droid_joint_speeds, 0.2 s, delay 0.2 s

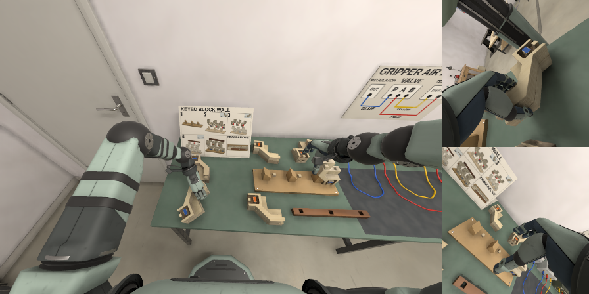R joints 171 13 -16 131 -3 -1 -20, 447 -301 314, 0 0 -100, 100 -1 0, 77, tips 12 -7 104, 18 81 107, 3 85 105, -10 85 102. L joints 107 0 0 80 -35 -51 -130, 436 117 67, 7 -9 -99, 87 49 1, 54, tips 13 -8 105, 17 -74 105, 3 -74 105, -10 -74 102. Torso joints 797. Base. Camera 134 1 728, 66 2 -75, 2 -100 0

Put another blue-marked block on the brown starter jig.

[0.00, 0.00, 0.00, 0.00, 0.00, 0.00, 0.00, 0.04, 0.000, 0.000, 0.000, 0.000, 0.000, 0.000, 0.000, 0.000, 0.000, 0.000, 0.000, 0.000, 0.13, 0.13, 0.07, 0.29, 0.01, 0.47, 0.13, 0.52, 0.000, 0.000, 0.000, 0.000, 0.000, 0.000, 0.000, 0.000, 0.000, 0.000, 0.000, 0.000, -0.001, 0.000, 0.000, 0.00]
